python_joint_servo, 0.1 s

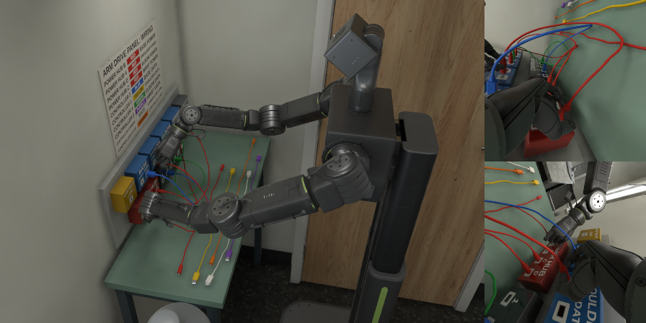R joints 52 17 -36 67 63 -64 -80, 675 -82 1043, 53 0 -84, -1 100 0, 3, tips 14 28 90, 15 49 92, 6 37 54, -9 35 48, -18 35 44. L joints 62 13 -76 38 107 -41 -101, 675 59 923, 47 -3 -88, 6 100 -1, 3, tips 15 -28 90, 16 -49 92, 5 -37 55, -9 -35 48, -19 -34 44. Torso joints 856. Base. Camera 140 1056 1975, 17 -78 -60, -98 -21 0
right.servo_j([0.905, 0.292, -0.626, 1.163, 1.108, -1.111, -1.396])
right.gripper.move(0.003)
right.move_thumb(0.014, 0.028, 0.090)
right.move_index(0.015, 0.049, 0.092)
right.move_middle(0.006, 0.037, 0.054)
right.move_ring(-0.009, 0.035, 0.048)
right.move_little(-0.018, 0.035, 0.044)
left.servo_j([1.089, 0.230, -1.325, 0.666, 1.873, -0.723, -1.763])
left.gripper.move(0.003)
left.move_thumb(0.015, -0.028, 0.090)
left.move_index(0.016, -0.049, 0.092)
left.move_middle(0.005, -0.037, 0.055)
left.move_ring(-0.009, -0.035, 0.048)
left.move_little(-0.019, -0.034, 0.044)
torso.move(0.856)
base.move(0.000, 0.000, 0.000)

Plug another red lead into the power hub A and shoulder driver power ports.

right.servo_j([0.925, 0.275, -0.627, 1.116, 1.113, -1.104, -1.420])
right.gripper.move(0.000)
right.move_thumb(0.015, 0.031, 0.088)
right.move_index(0.016, 0.046, 0.090)
right.move_middle(0.006, 0.037, 0.055)
right.move_ring(-0.009, 0.036, 0.047)
left.servo_j([1.098, 0.189, -1.303, 0.582, 1.890, -0.746, -1.816])
left.gripper.move(0.000)
left.move_thumb(0.016, -0.031, 0.089)
left.move_index(0.016, -0.046, 0.090)
left.move_little(-0.018, -0.035, 0.043)
